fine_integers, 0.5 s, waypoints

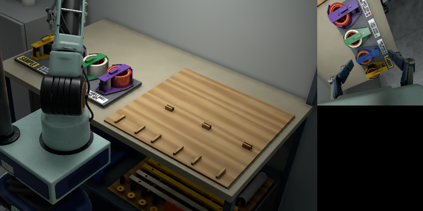R 445 438 211, -2 0 -100, -98 19 2, 120. Base. Camera -630 -768 954, 67 47 -57, 61 -79 7
44524,43792,21117,19879,-24136,-161,11997,0,0,0

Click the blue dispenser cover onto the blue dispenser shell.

45479,40192,18406,12346,-28748,-128,7492,19,6,-1
